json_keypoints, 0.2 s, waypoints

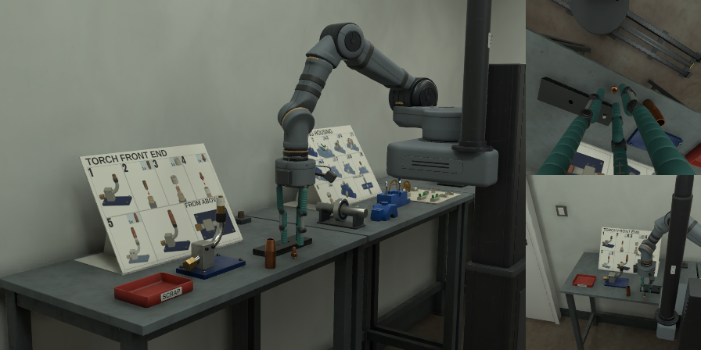R 339 286 904, 0 0 -100, -93 36 0, 35. Base. Camera -574 1620 1306, 60 -79 -15, -80 -61 0
{"arm": {"points": [338.4, 286.2, 1024.5, 364.7, 276.3, 904.6, 313.1, 296.0, 904.4]}, "base": [0.0, 0.0, 0.000]}

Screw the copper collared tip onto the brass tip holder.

{"arm": {"points": [338.6, 287.5, 1018.5, 360.7, 279.3, 898.6, 317.5, 295.9, 898.4]}}
